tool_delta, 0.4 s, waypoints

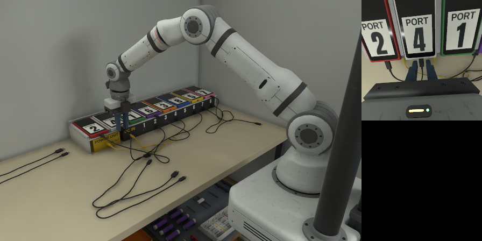R -225 520 1047, -3 100 3, 74 0 67, 21. Base. Camera 600, 0 43 90, 100 0 0

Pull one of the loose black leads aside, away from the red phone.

R499499496500500500508
